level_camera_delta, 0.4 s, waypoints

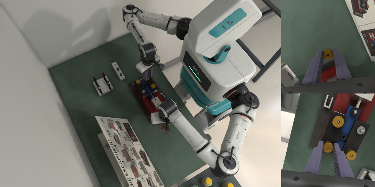R 26 1169 655, 0 100 0, -76 0 -65, 25. L 100 1141 346, 0 100 0, -99 0 -15, 25. Base. Camera 2118, -1 91 42, 100 1 0

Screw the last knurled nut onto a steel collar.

R500501501500595500475 L500500500500500500475 B500500500
